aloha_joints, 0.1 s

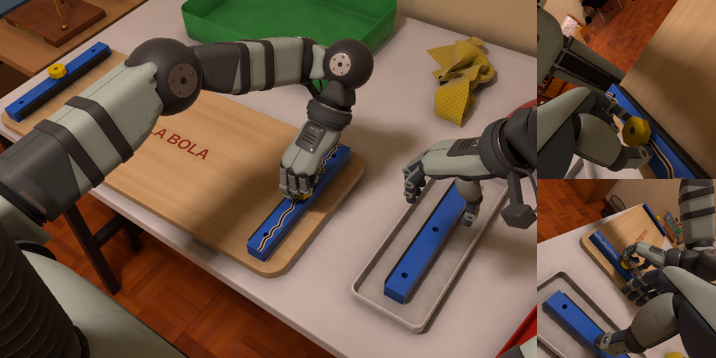R joints 140 29 29 97 3 -48 -88, 488 -120 922, 0 1 -100, -1 100 1, 58, tips 13 4 105, 18 75 105, 3 75 105, -10 75 102. L joints 102 -1 21 44 -67 -106 -101, 492 95 819, 1 0 -100, 100 -7 1, 24, tips 13 -14 105, 13 -65 106, 6 -36 62, -8 -34 56. Torso joints 604. Base. Camera 39 -258 1485, 49 45 -75, 61 -79 -8
[1.789, -0.020, 0.360, 0.775, -1.169, -1.854, -1.759, 0.30, 0.013, -0.014, 0.105, 0.013, -0.065, 0.106, 0.006, -0.036, 0.062, -0.008, -0.034, 0.056, 2.441, 0.503, 0.501, 1.699, 0.058, -0.846, -1.529, 0.72, 0.013, 0.004, 0.105, 0.018, 0.075, 0.105, 0.003, 0.075, 0.105, -0.010, 0.075, 0.102, 0.604, 0.000, 0.000, 0.000]

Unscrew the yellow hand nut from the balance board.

[1.785, -0.019, 0.368, 0.771, -1.154, -1.862, -1.768, 0.29, 0.013, -0.014, 0.105, 0.013, -0.064, 0.106, 0.006, -0.037, 0.061, -0.008, -0.034, 0.055, 2.440, 0.503, 0.501, 1.699, 0.058, -0.847, -1.529, 0.72, 0.013, 0.004, 0.104, 0.018, 0.074, 0.105, 0.003, 0.075, 0.105, -0.010, 0.075, 0.102, 0.604, 0.000, 0.000, 0.000]
